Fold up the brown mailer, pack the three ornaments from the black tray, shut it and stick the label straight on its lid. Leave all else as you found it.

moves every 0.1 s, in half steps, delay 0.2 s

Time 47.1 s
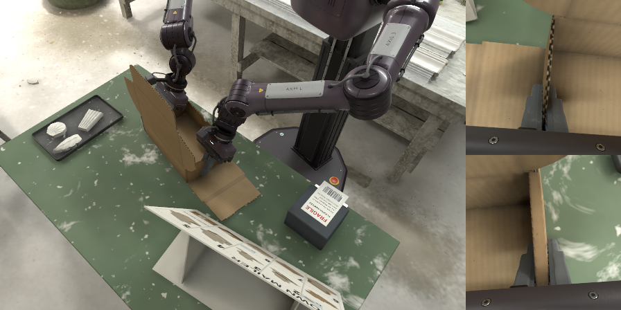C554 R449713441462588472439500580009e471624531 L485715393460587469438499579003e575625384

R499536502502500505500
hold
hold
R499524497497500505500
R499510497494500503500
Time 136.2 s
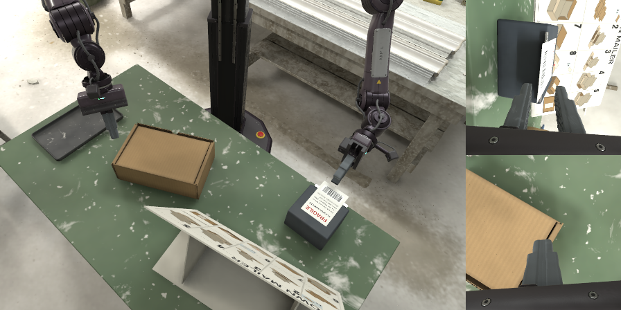C554 R428681398514591460406500467000e383592488 L575696374438521425487402484026e607622478

L481506469e468522483
L483502489
hold
hold
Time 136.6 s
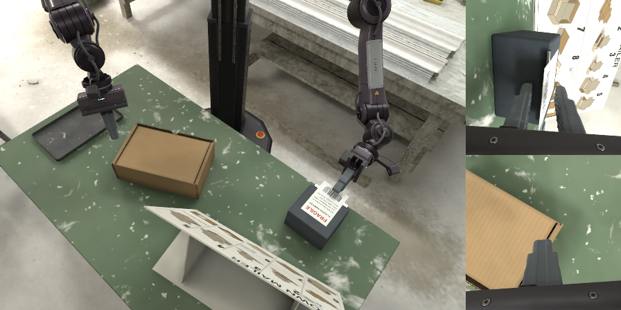C554 R428681398514591461406500467000e383592488 L573698366435520427486402485026e599629473

L500498504500500500474
L499498502
hold
hold
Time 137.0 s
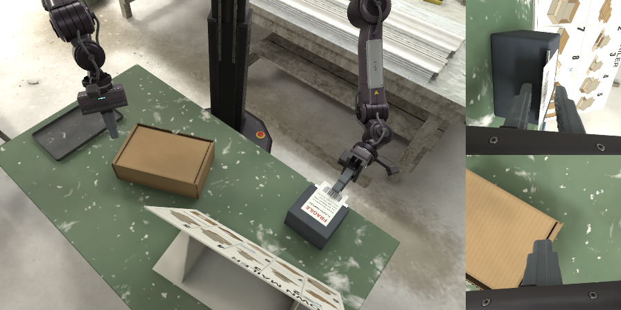C554 R428681398514591460406500467000e383592488 L573698366435520427486402485026e599629473

hold
hold
hold
hold
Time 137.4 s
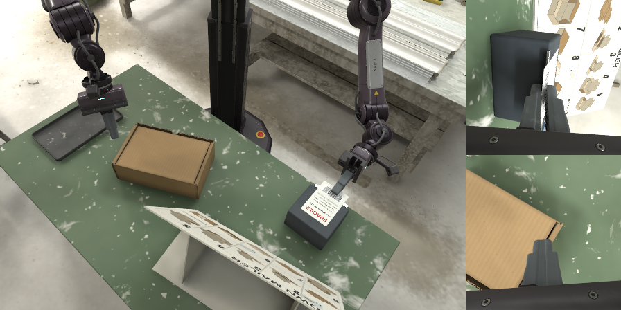C554 R428681398514591460406500467000e383592488 L573697366435520426487402485003e599629473

hold
hold
hold
L500484504
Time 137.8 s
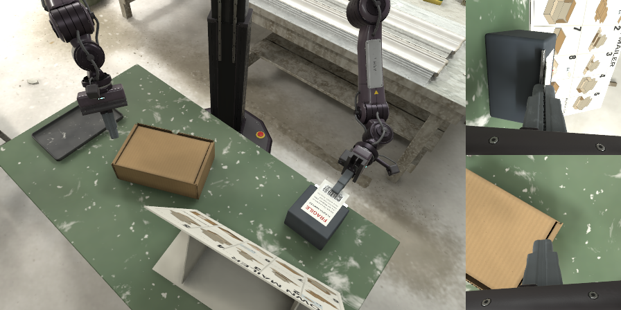C554 R428681398514591460406500467000e383592488 L573697366435519426487402486000e598629473

L498456504e546462520
L492424507e559450534
L481414515500498500500e555448537
L446438523500494500500e536466531
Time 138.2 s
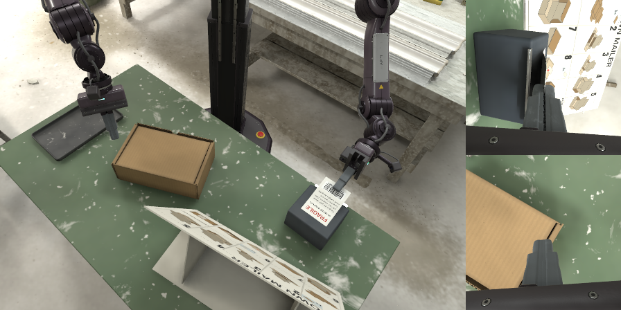C554 R428681398514591461406500467000e383592488 L573691365435520426487402485000e604625475

L416472529500492500500
L402490533500492500500
L400496537500490500500
L399496538500490500500
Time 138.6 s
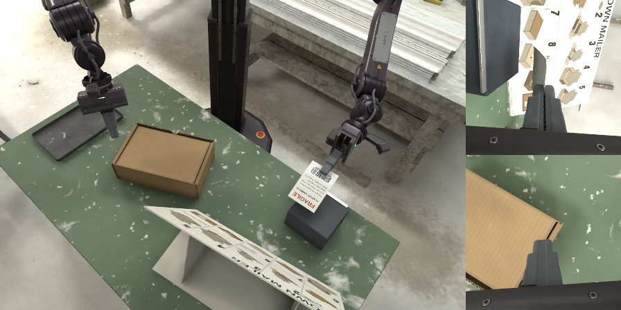C554 R428681398514591460406500467000e383592488 L559680371439520423488402484000e613616483

L399496538500490500500
L400496537500490500500e480532496
L402498538500490500500e474538493
L403498536498490499500e466546495
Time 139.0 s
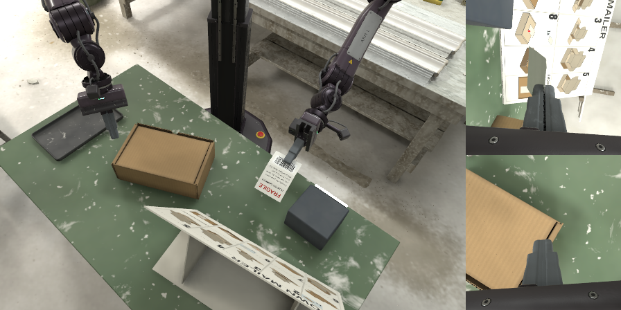C554 R428681398514591461406500467000e383592488 L537680378446521419489402483000e612620485

L405500537500492500500e460552499
L404498539499492502500e453556499
L401498539500490500500e442560498
L402496538500490500500e435562499
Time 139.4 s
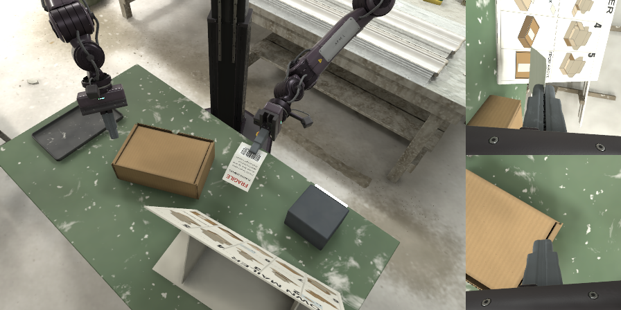C554 R428681398514591460406500467000e383592488 L516680386451521415490402482000e605629485

L402498538500490500500e425560500
L403498536500490500500e415558501
L403498536500490500500e407554504
L402500538500490500500e400550504
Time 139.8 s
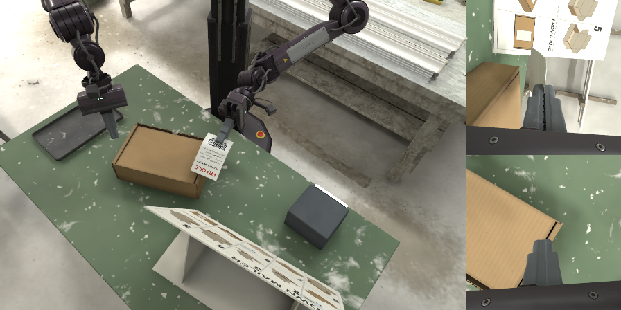C554 R428681398514591460406500467000e383592488 L494680394458521412491402481000e592642485

L402500538500490500500e391542507
L404498539500490500500e390534510
L406498538500490500500e389524512
L417498535500490500500e398514512
